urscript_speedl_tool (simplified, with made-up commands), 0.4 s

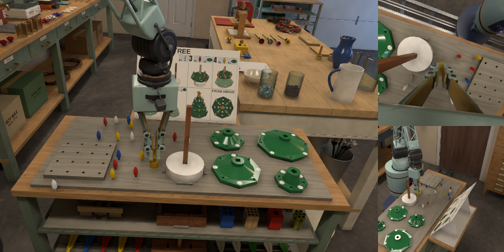R -73 545 725, 0 100 0, -98 0 -18, 6. Camera 613, 3 52 85, 100 -6 0

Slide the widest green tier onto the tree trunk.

speedl(in_tool([0.008, 0.033, -0.075, 0.00, 0.00, 0.00]), a=5)
rq_move(255)
